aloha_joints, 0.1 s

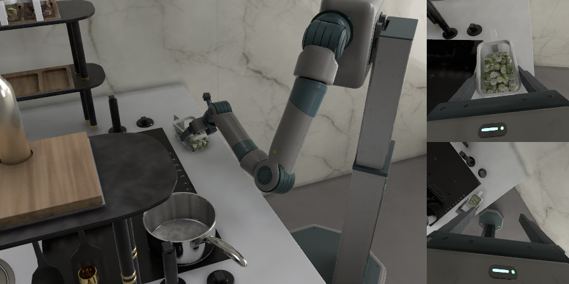R joints 111 12 -81 63 -77 111 -125, 675 -58 552, 0 0 -100, 0 -100 0, 128. L joints 5 32 -26 121 27 -62 7, 559 167 46, 60 -37 -71, -52 -85 0, 103. Torso joints 914. Camera -174 1532 999, 36 -76 -54, -91 -42 -2
[0.085, 0.556, -0.461, 2.104, 0.464, -1.089, 0.130, 0.80, 1.940, 0.206, -1.407, 1.094, -1.345, 1.941, -2.181, 1.00, 0.914]

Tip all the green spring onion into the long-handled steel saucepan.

[0.099, 0.565, -0.454, 2.136, 0.477, -1.126, 0.145, 0.72, 1.940, 0.206, -1.407, 1.095, -1.345, 1.941, -2.181, 1.00, 0.914]
